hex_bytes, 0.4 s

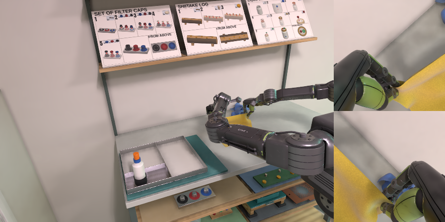R 449 605 1216, -7 96 27, -46 -27 85, 0, tips 13 31 123, 23 45 124, 6 45 125, -10 43 56, -22 42 51. L 242 601 1164, -5 99 14, 19 15 -97, 0, tips 16 -37 124, 24 -48 125, 6 -42 122, -10 -43 56, -22 -42 51. Base. Camera 699, -4 41 91, 100 9 0

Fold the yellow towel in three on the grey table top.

7F98047EA800800800FFF8008008008008008008008008008008008008008008008038027F381380681BFFF800800800800800800800800800800800800800800800800800800
